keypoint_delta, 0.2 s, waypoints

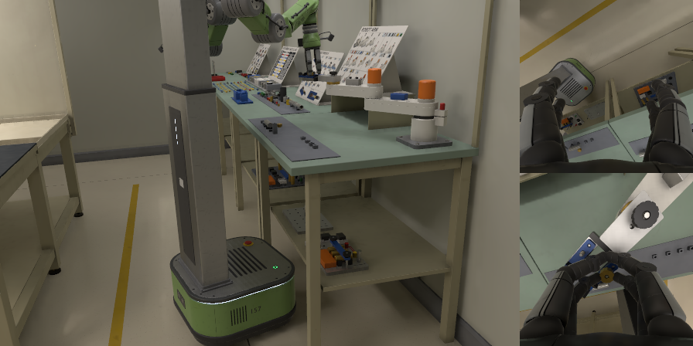R 211 181 1880, 9 100 -1, -2 -1 -100, 0, tips 18 -4 145, 18 6 145, -18 17 146, -18 -15 146. L -391 204 2209, 0 100 0, 27 0 96, 126, tips 18 74 147, 18 -74 147, -18 -74 147, -18 74 147. Base. Camera 1196, -1 30 95, 100 4 0

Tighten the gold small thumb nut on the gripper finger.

R500499499502500500500501500t500525483i500463473m500461475r500539475 L500500500500500500500500500 B500500500
